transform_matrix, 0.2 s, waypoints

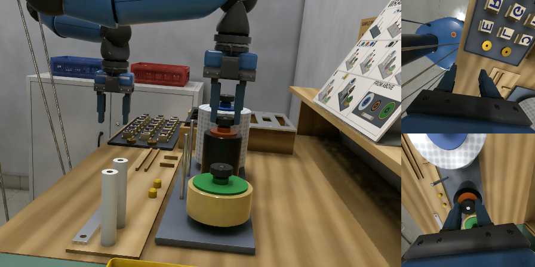R 536 -143 164, 0 0 -100, 100 -3 0, 33. L 247 106 83, -1 1 -100, 99 10 -1, 52. Base. Camera 525 -860 303, -5 97 -24, 99 7 8
right matrix: 0.033 0.999 0.002 0.536 0.999 -0.033 0.002 -0.143 0.002 0.001 -1.000 0.164; gripper: 0.033
left matrix: -0.100 0.995 -0.007 0.247 0.995 0.100 0.006 0.106 0.007 -0.006 -1.000 0.083; gripper: 0.052
base: 0.000 0.000 0.000

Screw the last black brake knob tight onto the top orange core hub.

right matrix: 0.163 0.987 0.001 0.535 0.987 -0.163 0.002 -0.143 0.002 0.001 -1.000 0.164; gripper: 0.000
left matrix: -0.098 0.995 -0.008 0.247 0.995 0.098 0.007 0.106 0.007 -0.008 -1.000 0.083
